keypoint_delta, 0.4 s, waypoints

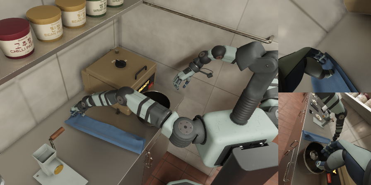R 268 811 870, -9 99 -4, -93 -10 -35, 28, tips 13 19 105, 17 60 105, 3 59 106, -10 60 102. L -319 1063 859, 0 100 0, 90 0 -43, 33, tips 13 -17 105, 18 -62 105, 3 -62 105, -11 -62 102. Camera 1086, 3 71 71, 100 -5 0

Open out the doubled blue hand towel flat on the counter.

R500500500496500498504501502t500500499i500501499m500500500r500500501 L499479498499500497501500501t500500500i500500500m500500500r500500500
